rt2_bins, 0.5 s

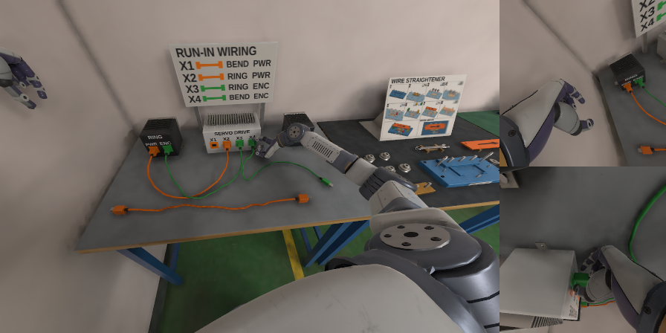R 672 -326 52, 82 57 -9, -19 12 -97, 19, tips 14 24 124, 15 71 125, 6 43 73, -10 40 64, -21 39 58. L 718 264 365, 0 0 -100, -99 14 0, 23, tips 15 -21 125, 15 -73 126, 6 -44 74, -10 -40 66, -21 -39 59. Base. Head -26 46. Camera 123 -35 541, 63 -30 -72, -43 -90 0

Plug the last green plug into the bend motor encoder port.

0 101 109 142 128 128 128 207 128 128 128 128 127 128 128 128 129 128 128 129 128 128 129 128 128 128 128 128 128 194 128 128 128 128 128 128 128 128 128 128 128 128 128 128 128 128 128 128 128 128
